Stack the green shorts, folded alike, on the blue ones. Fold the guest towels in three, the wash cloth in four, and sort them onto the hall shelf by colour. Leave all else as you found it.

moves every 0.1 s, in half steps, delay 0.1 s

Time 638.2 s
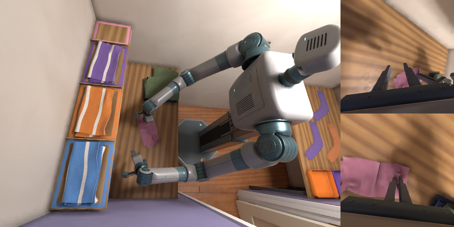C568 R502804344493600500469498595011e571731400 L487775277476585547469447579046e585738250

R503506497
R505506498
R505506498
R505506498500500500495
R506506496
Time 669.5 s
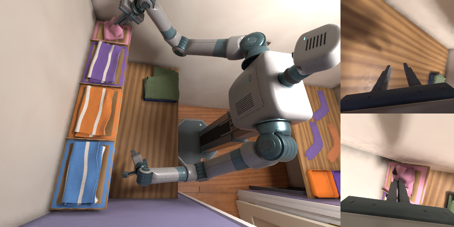C568 R452692454435575515576565502005e554703438 L487775277476585547469447579046e586738250

hold
R501498498
R499498497
R494502498
R492504499
R492506499
R492508497501500498500
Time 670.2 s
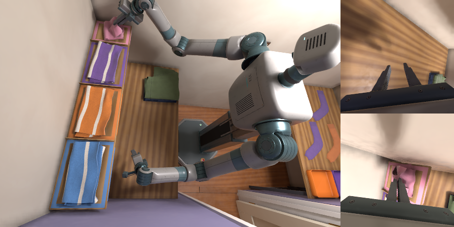C568 R451692453435575515576565502005e554702437 L487775277476585547469447579046e586738250

R492510497
R494510498501500498500
R494510498499500497500
R496512499499500496500
R496512499
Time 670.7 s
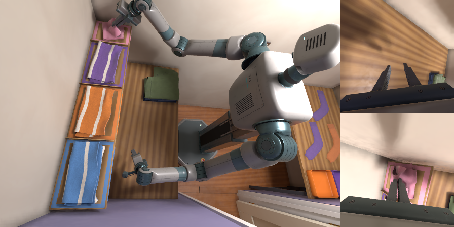C568 R449695453436576515577564502005e553702436 L487775277476585547469447579046e586738250

R498512499
R501512498501500498500
R503512499499500497500
R504512499499500497500
R504512499499500497500
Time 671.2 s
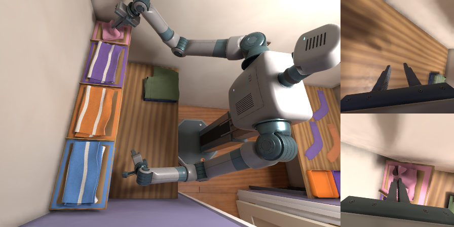C568 R447698453438577515578562502005e553702436 L487775277476585547469447579046e586738250

R505512498499498497500
R506512496
R507510498
R505506498
R505502498
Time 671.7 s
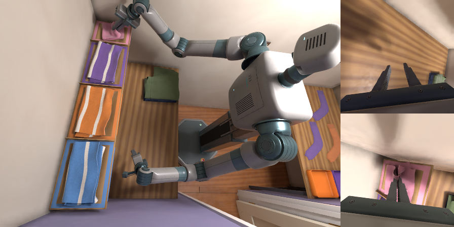C568 R448702453439578514579561502005e554704436 L487775277476585547469447579046e586738250

hold
R503500499
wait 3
R506500500499500497500
R509502499
R513502500
